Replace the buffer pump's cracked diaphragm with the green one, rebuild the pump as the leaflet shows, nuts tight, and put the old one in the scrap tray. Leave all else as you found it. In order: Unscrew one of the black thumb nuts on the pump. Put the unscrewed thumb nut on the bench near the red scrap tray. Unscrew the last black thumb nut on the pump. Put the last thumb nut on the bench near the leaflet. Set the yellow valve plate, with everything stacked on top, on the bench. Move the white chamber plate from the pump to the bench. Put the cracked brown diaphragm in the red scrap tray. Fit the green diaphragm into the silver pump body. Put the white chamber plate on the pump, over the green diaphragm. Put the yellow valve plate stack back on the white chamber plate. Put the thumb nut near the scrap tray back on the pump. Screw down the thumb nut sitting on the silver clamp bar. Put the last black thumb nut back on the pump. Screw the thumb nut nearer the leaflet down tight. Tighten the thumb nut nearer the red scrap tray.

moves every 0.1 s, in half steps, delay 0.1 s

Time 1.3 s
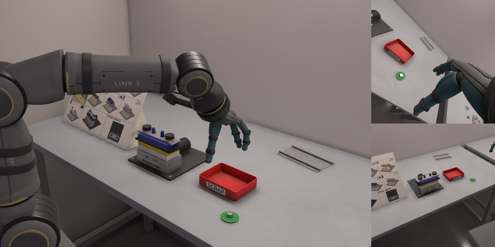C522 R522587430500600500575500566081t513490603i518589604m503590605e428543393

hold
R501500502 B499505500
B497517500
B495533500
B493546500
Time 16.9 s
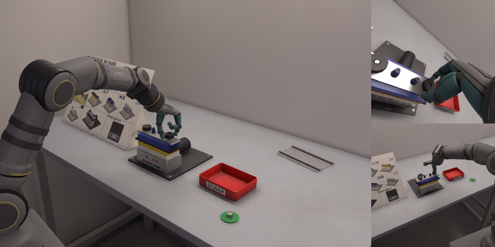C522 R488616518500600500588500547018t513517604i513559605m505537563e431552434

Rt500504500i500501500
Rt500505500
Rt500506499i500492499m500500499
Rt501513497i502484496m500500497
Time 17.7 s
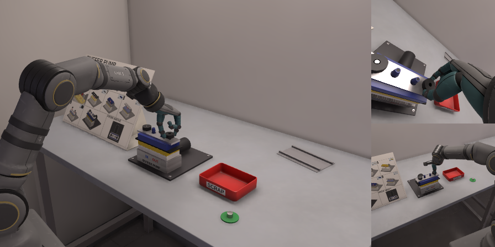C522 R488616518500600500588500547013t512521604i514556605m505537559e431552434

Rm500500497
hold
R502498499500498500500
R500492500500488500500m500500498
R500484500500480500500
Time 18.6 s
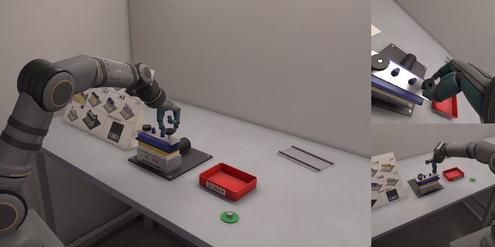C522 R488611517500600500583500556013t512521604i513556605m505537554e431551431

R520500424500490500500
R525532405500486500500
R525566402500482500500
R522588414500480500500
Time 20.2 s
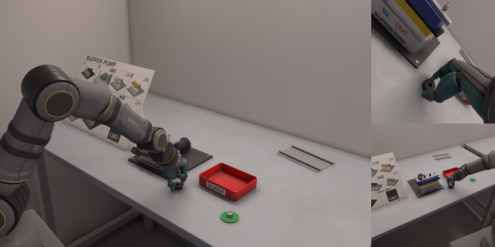C522 R494645491500600500567500574018t512518604i512559605m505538553e437552421

Ri500505500m500499504
Rm500498506
Ri500502500m500499506
Rm500500505
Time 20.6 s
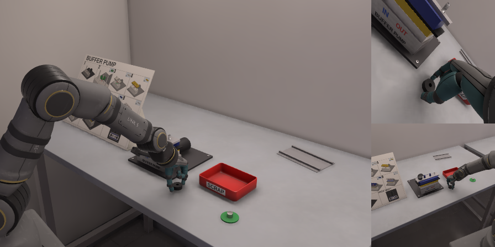C522 R494645491500600500567500574023t512514604i512563605m505537556e437552421

Rm500500504
hold
hold
R500464503500506500500t500495500i500505500
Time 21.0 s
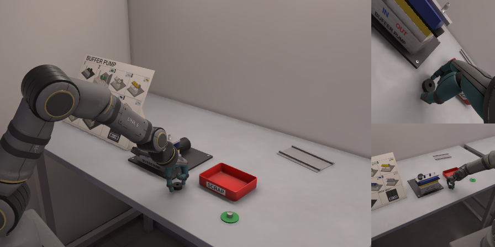C522 R494645491500600500567500574024t512514604i512564605m505536562e437552421

R498426507500514500500t500490500i500511500
R488394517502528499500t500490500
R478390527500540500500
R465394547500550500500t501497500
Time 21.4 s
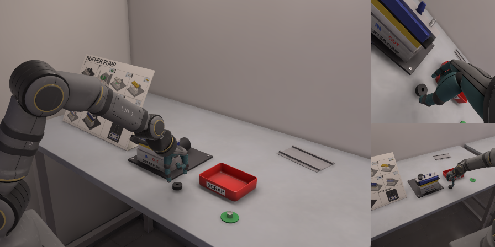C522 R493632492501600500575499566037t512505605i512574606m505536562e427547422

R455404560498556501500
R446418574500560500500
R441432581500562500500
R435448589500562500500
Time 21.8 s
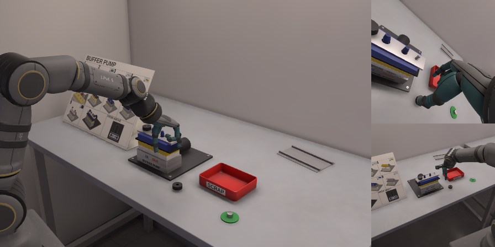C522 R484615504500600500593500536040t513503605i512575605m505536562e422547429

R433460593500562500500
R431474597500558500500e529550596
R431486594500552500500e521562605
R438506581500540500500e510564598
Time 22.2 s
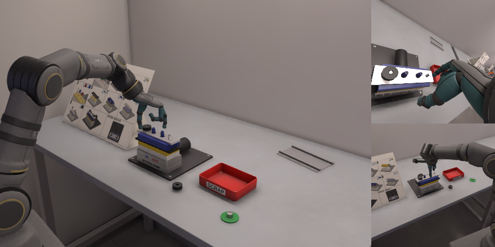C522 R472608521500600500600500499040t513503605i512575605m505536562e426555445

R451522564500530500500
R471522538
hold
hold
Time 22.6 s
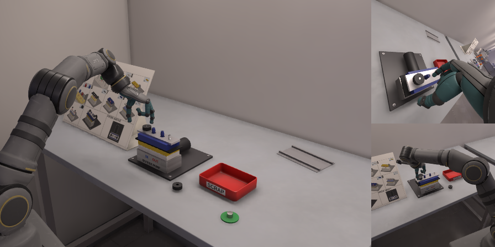C522 R463611532500600500598500482040t513503605i512575605m505536562e426563456

hold
R502500499500500500500
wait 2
R502506499
R501514502
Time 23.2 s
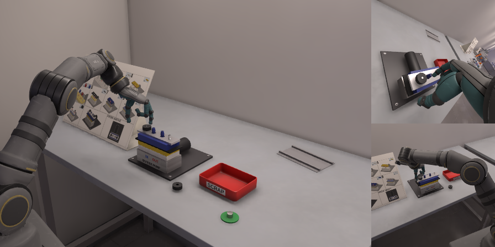C522 R463611532500600500598500482040t513503605i512575605m505536562e426563456

R501524502
R500526500
R500520500
R500512503
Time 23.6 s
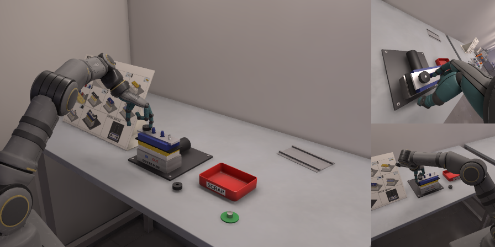C522 R463615532500600500598500482040t513503605i512575605m505536562e426564456

R498506507i500501500
R495502514
R500500520
R505498526
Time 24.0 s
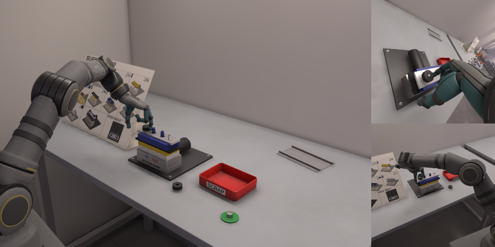C522 R463616534500600500598500482041t513503605i512577605m505536562e426566459

R503500530i502498500
R494500532i502497500
R479498529i502495501
R466498521i502494501
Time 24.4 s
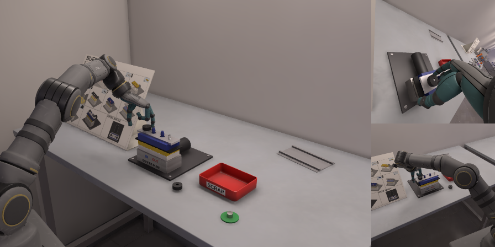C522 R463616539500600500598500482042t513503605i512580605m505536562e425572464

R454498503i501493501
R451498480i500492501
R472498454i499493500
R501498439i498497500
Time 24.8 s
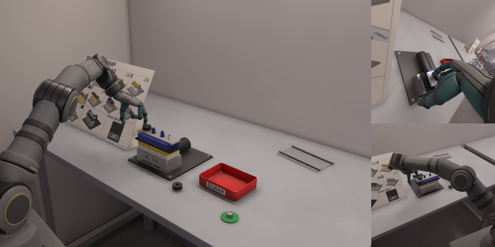C522 R455616539501600500598499482039t513503605i514574606m505536562e423567461

R533498454i499502500
R549498482
R547500512i500503500
R536500530
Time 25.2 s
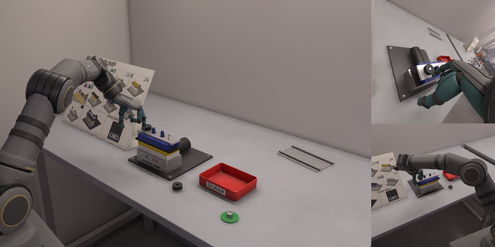C522 R460616532500600500598500482038t513504605i512572606m505536562e425564457

R517500542i501505500
R499500544500500500500i502502500
R480500536
R464498523i502496500
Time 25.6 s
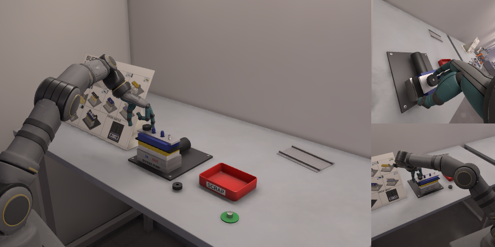C522 R463616539500600500598500481042t513503605i513580605m505536562e424572464

R454498500i501495500
R451498480i500494500
R472498454i499493500e505446454
R502498438i498496500
